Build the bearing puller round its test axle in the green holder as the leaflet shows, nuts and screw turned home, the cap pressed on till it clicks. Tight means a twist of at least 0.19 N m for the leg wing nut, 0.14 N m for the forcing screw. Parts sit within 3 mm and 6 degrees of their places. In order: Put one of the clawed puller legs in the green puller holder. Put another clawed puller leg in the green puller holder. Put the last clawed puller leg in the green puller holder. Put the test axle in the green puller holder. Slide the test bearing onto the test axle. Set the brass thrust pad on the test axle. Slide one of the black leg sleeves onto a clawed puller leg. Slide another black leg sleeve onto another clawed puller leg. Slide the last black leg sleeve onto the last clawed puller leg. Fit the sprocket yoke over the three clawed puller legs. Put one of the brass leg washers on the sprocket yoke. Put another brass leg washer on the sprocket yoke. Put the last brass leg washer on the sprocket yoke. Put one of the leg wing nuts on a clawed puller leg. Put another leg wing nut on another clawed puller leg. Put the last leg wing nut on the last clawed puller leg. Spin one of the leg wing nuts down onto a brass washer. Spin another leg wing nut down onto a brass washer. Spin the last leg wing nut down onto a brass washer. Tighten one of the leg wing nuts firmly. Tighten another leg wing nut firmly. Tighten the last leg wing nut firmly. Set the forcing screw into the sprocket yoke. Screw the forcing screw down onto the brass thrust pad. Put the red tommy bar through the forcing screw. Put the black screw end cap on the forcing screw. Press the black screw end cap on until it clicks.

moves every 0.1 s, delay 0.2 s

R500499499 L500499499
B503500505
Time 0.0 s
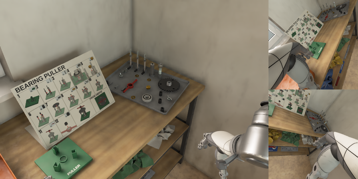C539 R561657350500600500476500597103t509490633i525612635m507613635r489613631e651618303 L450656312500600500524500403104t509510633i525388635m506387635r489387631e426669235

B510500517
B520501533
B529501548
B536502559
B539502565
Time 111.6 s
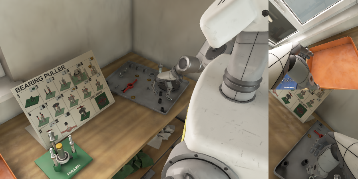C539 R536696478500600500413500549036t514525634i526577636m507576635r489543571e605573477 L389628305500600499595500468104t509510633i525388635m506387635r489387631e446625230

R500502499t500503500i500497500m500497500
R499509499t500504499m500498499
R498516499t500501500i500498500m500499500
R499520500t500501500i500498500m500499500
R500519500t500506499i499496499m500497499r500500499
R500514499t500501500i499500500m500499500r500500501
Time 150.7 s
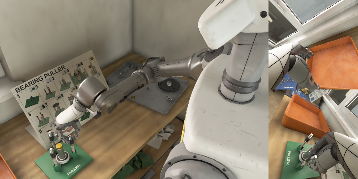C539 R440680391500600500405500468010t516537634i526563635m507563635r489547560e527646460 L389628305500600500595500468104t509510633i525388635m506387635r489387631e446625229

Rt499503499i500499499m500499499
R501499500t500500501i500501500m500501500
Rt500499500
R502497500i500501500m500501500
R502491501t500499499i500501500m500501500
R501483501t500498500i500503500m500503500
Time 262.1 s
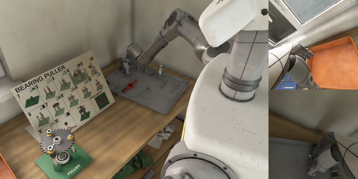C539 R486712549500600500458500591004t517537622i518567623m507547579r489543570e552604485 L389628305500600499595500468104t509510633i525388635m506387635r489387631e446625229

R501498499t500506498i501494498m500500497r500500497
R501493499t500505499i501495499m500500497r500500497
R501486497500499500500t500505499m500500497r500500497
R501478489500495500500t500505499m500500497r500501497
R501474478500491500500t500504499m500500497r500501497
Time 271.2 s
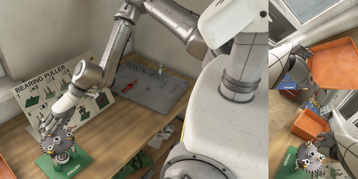C539 R439666391497600500418497443000t529595604i531634623m505581631r484588630e508568463 L389628305500600500595500468104t509510633i525388635m506387635r489387631e446625229

Rt499495499i500491504r501491464
Rt500497498m500500493
Rt500498500r500501494
R505500502500503500500r500502495
R512502505500508499500t500499501m500500497e504504504
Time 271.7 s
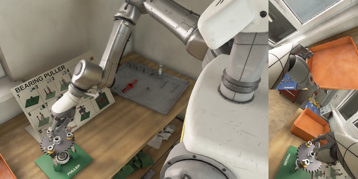C539 R439666391497600500418497443000t527586601i532619631m505543576r489539567e508568463 L389628305500600500595500468104t509510633i525388635m506387635r489387631e446625229

R517504506500512499500e507507508
R519505507500514499500
R519507507500514499500m501500497
R518508506500514499500
R514510505500512499500
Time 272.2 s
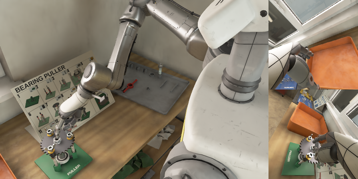C539 R447669394499600500407499462000t527586602i532619631m505543574r489541563e513573467 L389628305500600500595500468104t509510633i525388635m506387635r489387631e446625229

R509511503500508499500m500500497
R503509504
R498504508500501500500
R499500514
R505499519m500500497
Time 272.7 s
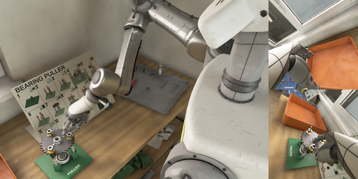C539 R450674397500600500403500475000t527586602i532619631m505543572r489541563e515578470 L389628305500600500595500468104t509510633i525388635m506387635r489387631e446625229

R513500518e516496509
R521500511i499499500
R523500500i498498501
R520500489
R511499481i499497501
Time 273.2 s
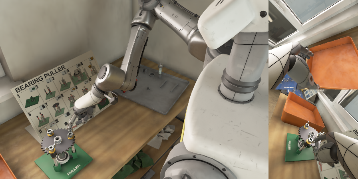C539 R457674403500600500403500475000t527586602i531620630m505543570r489541563e523578474 L389628305500600500595500468104t509510633i525388635m506387635r489387631e446625229

R501500476
R490500480i502498501
R481499488
R479499500i502502500e486494489
R482499511i502503499
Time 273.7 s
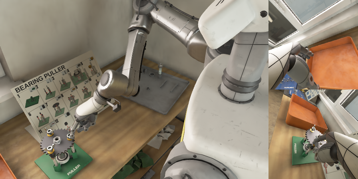C539 R455674394500600500403500475000t527586602i530614633m505543570r489541563e515580470 L389628305500600500595500468104t509510633i525388635m506387635r489387631e446625229

R490499520
R501499524i499502499
R512500522i498502499
R521500514i497501499
R523500502
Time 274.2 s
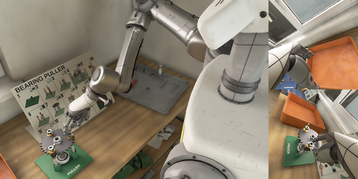C539 R452674402500600500403500474000t527586602i533620631m505543570r489541563e519578472 L389628305500600500595500468104t509510633i525388635m506387635r489387631e446625229

R521500490
R513500481i500498501e490503495
R503500476
R492500480i502498501
R483499487
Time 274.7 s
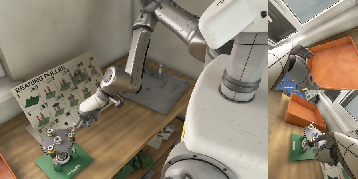C539 R459674397500600500403500475000t527586602i529618631m505543570r489541563e519580473 L389628305500600500595500468104t509510633i525388635m506387635r489387631e446625229

R479499497i502501500
R480499509
R488499518i501503499
R499499523i500503499e513494508
R510499522i498502499
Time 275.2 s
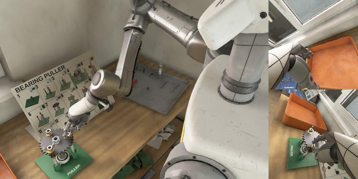C539 R450674397500600500403500474000t527586602i533618631m505543570r489541563e515579470 L389628305500600500595500468104t509510633i525388635m506387635r489387631e446625229

R519499515
R524500504
R523500492i498497501
R515500483
R505500477i500496502e482504490
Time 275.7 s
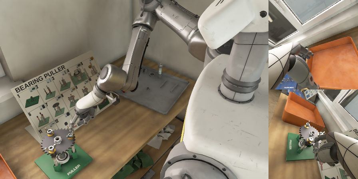C539 R458674402500600500403500475000t527586602i530622630m505543570r489541563e523580475 L389628305500600500595500468104t509510633i525388635m506387635r489387631e446625229

R494500479e477501486
R484500484i502499501
R479499495i502501500
R479499507
R486499517i501502499
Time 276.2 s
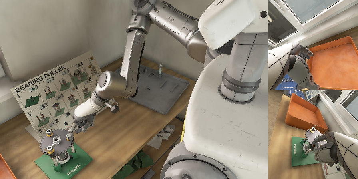C539 R454675394500600500403500475000t527586602i531615633m505543570r489541563e514580469 L389628305500600500595500468104t509510633i525388635m506387635r489387631e446625229

R497499524
R508499523i499502499
R518500517i498502499e518499510
R523500506e513499507
R523500494i498499500e506503504
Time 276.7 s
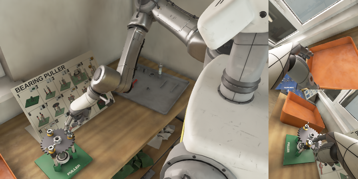C539 R453675403500600500403500475000t527586602i532620630m505543570r489541563e521579473 L389628305500600500595500468104t509510633i525388635m506387635r489387631e446625229

R517500484
R507500478i500497501
R496500478
R486499483
R480499493i502500500
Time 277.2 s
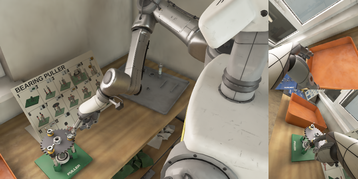C539 R459675396500600500403500475000t527586602i529617631m505543570r489541563e518581472 L389628305500600499595500468104t509510633i525388635m506387635r489387631e446625229

R479499505i502502500
R485499516
R495499523i501504499e510494505
R506499523i499503499
R516499518i498502499
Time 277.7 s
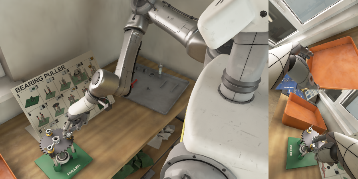C539 R450675399500600500403500474000t527586602i534619631m505543570r489541563e516579471 L389628305500600500595500468104t509510633i525388635m506387635r489387631e446625229

R522500508
R524500497i498499500
R519500486i498497501
R509500478i499495502e485504492
R497500477
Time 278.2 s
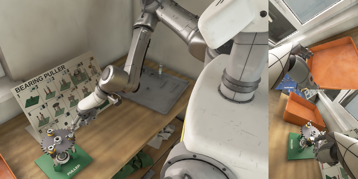C539 R459675401500600500403500475000t527586602i530622630m505543570r489541563e523581475 L389628305500600500595500468104t509510633i525388635m506387635r489387631e446625229

R487500482i502497501
R481499492i503500500
R479499503
R484500513i502503499
R493499521i501505499
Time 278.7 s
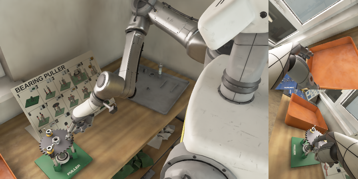C539 R452675394500600500403500475000t527586602i532614632m505543570r489541563e514581469 L389628305500600500595500468104t509510633i525388635m506387635r489387631e446625229

R501499523i499506498e513493508
R507500520i496505498e512496506
R508497513e510497505
R505494507i495498501e506495503
R503486505i494497502
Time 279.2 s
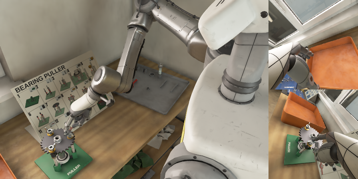C539 R452675402500600500404500474000t527586602i537624628m505543570r489541563e519579473 L389628305500600500595499468104t509510633i525388635m506387635r489387631e446625229

R503478503i493496502
R503479501i493495502
R502490500i499497501
Ri502498501
hold
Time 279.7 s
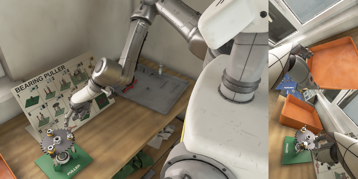C539 R452667403500600500403500475000t527586602i528620630m505543570r489541563e522572473 L389628305500600500595500468104t509510633i525388635m506387635r489387631e446625229

hold
R490500501500502500500
R479502502500504500500
R471506503500505500500
R470509503500505500500e479506488
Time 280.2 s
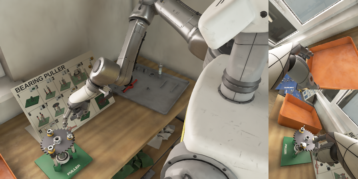C539 R448668404500600500402500478000t527586602i531618631m505543570r489541563e519572471 L389628305500600500595500468104t509510633i525388635m506387635r489387631e446625229

R481511503500504501500e484509491
R494512501e492513497
R504508496e495512498
R507502490e496508499
R503500483
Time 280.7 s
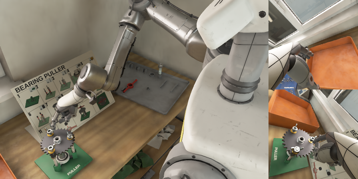C539 R439674404500600500401500483000t527586602i531618631m505543570r489541563e512576468 L389628305500600500595500468104t509510633i525388635m506387635r489387631e446625229

R496500480
R487500484
R480499492500500500500
R480499504i501502499
R484499515i501503499
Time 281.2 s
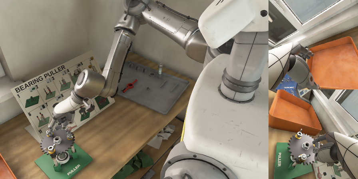C539 R434674396500600500401500483000t527586602i531616632m505543570r489541563e505578463 L389628305500600500595500468104t509510633i525388635m506387635r489387631e446625229

R495499522i500503499e505496503
R505499524
R515499518i499501499
R522500509i498500500
R523500497
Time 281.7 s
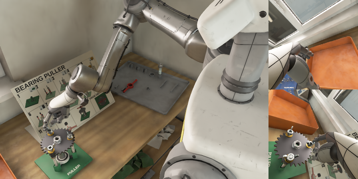C539 R433674405500600500401500483000t527586602i532621630m505543570r489541563e510577466 L389628305500600500595500468104t509510633i525388635m506387635r489387631e446625229

R520500487
R510500480i500496502
R499499477i501496501e482501486
R488500481i502497501
R480499489
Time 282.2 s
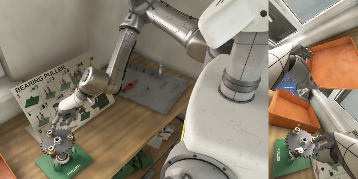C539 R439674399500600500401500484000t527586602i528617632m505543570r489541563e509579466 L389628305500600499595500468104t509510633i525388635m506387635r489387631e446625229

R479499502i502502499
R483499513i502503499
R493499520i501504499
R503499523
R513499520i499502499
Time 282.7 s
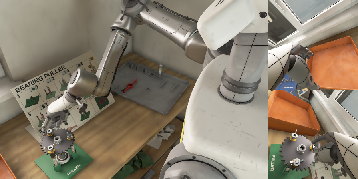C539 R430674401501600500401501483000t527586602i533618631m505543570r489541563e506578463 L389628305500600500595500468104t509510633i525388635m506387635r489387631e446625229

R521499512i498501499e514498510
R524500500
R521500488i498498501
R512500480
R501500477
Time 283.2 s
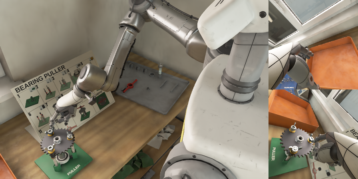C539 R439674404500600500401500484000t527586602i530622629m505543570r489541563e513578468 L389628305500600500595500468104t509510633i525388635m506387635r489387631e446625229

R490500480i501497501
R481499487i502499500
R478499500i502501500
R481499511e494495494
R491499520i501503499
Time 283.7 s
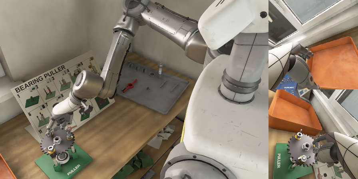C539 R433674397500600500401500484000t527586602i531616632m505543570r489541563e505579463 L389628305500600500595500468104t509510633i525388635m506387635r489387631e446625229

R501499524
R512499521
R520499513i499501500
R523500501i498499500
R522500491
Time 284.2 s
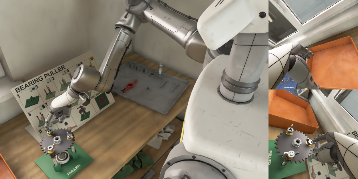C539 R434674406500600500401500483000t527586602i532621630m505543570r489541563e511578467 L389628305500600500595500468104t509510633i525388635m506387635r489387631e446625229

R513500482i499497501e492501494
R503500477i501497501e483500487
R492499479i501497501e482501487
R483499486i502499501
R479499498i502500500
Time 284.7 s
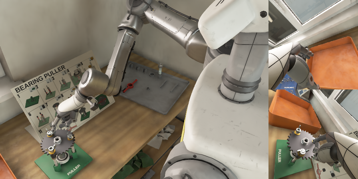C539 R438675398500600500401500484000t527586602i530616631m505543570r489541563e508579465 L389628305500600500595500468104t509510633i525388635m506387635r489387631e446625229

R481499509i502502500
R489499518i501503499
R499500523i500504499
R510500522i499504499
R519499516i498502499
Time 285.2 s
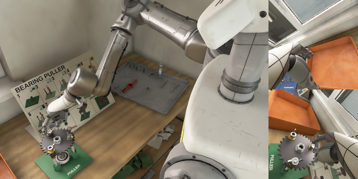C539 R430675402500600500401500483000t527586602i533618631m505543570r489541563e507578464 L389628305500600500595500468104t509510633i525388635m506387635r489387631e446625229

R523499504i497500500e512499509
R522500492
R515500482i499498501
R506500477i501497501
R494500479
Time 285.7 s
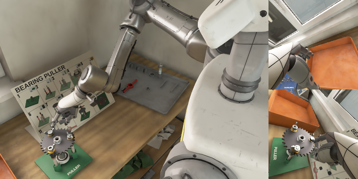C539 R440675403500600500401500484000t527586602i529621630m505543570r489541563e512579468 L389628305500600500595500468104t509510633i525388635m506387635r489387631e446625229

R484500484i502498500
R479499495i502502499
R479499506i502503499e491494492
R486499517
R497499523i501503499
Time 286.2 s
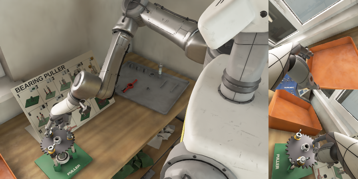C539 R431675397500600500401500483000t527586602i532616632m505543570r489541563e505579462 L389628305500600500595500468104t509510633i525388635m506387635r489387631e446625229

R509499522
R518499517i499502499
R522499506i498500500
R523499494i498498501
R516500484i499497501
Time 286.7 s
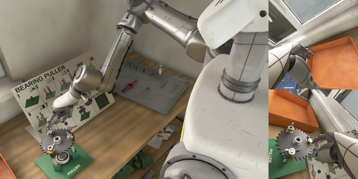C539 R436675406500600500401500483000t527586602i532622629m505543570r489541563e512579468 L389628305500600500595500468104t509510633i525388635m506387635r489387631e446625229

R507500479i500496502e487501490
R499500481i501496501e485499489
R495500485i503498501
R497496489i507500500
R500492492i509502500
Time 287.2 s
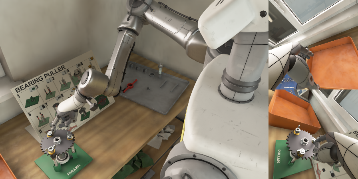C539 R438675399499600500401499486000t527586602i523615632m505543570r489541563e509580466 L389628306500600499595500468104t509510633i525388635m506387635r489387631e446625229

R501482493i511504499
R501474494i511504499
R501480495i511505498
Ri504505498
Ri498503499
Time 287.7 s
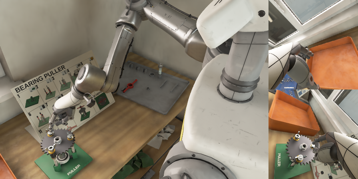C539 R438667397500600500401500484000t527586602i534616632m505543570r489541563e509573465 L389628305500600500595500469104t509510633i525388635m506387635r489387631e446625229

hold
Ri497500500
hold
R503500495
R505502487
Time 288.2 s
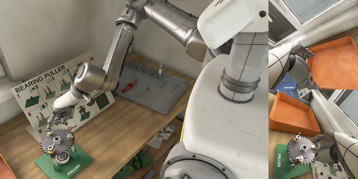C539 R438667397500600500401500483000t527586602i531619631m505543570r489541563e509573465 L389628305500600500595500468104t509510633i525388635m506387635r489387631e446625229

R506505480e487505491
R507508477
R506510481
R504512491
R505510498
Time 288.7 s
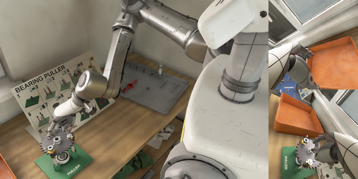C539 R440671387500600500401500483000t527586602i531618631m505543570r489541563e503577461 L389628305500600500595500468104t509510633i525388635m506387635r489387631e446625229

R510504500
R515500496
R517499488
R511500482
R501500478e483501483
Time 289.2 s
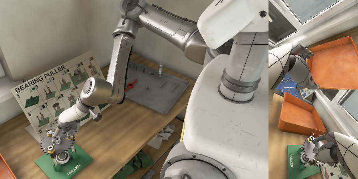C539 R446673384500600500401500484000t527586602i530619631m505543570r489541563e503582461 L389628305500600500595500468104t509510633i525388635m506387635r489387631e446625229

R491500481i502499500
R482499489
R480499500i502502499
R482499512
R490499520i501503499
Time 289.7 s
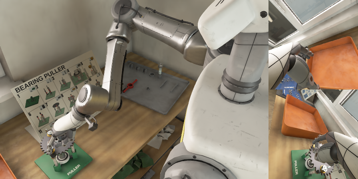C539 R440674377500600500401500483000t527586602i532616632m505543570r489541563e496582454 L389628305500600500595500468104t509510633i525388635m506387635r489387631e446625229

R501499524i500503499
R512499520i499502499e514499513
R520500513i498500500e512497511
R523500502e507502506
R522500490i498498501
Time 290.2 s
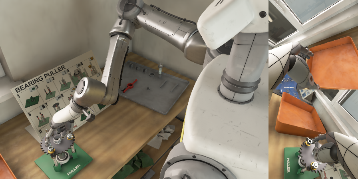C539 R441674387500600500401500483000t527586602i532622629m505543570r489541563e503580461 L389628305500600500595500468104t509510633i525388635m506387635r489387631e446625229

R514500482
R503499477i500497502
R492499479i501497502
R483500487
R479499498i502500500e491496490
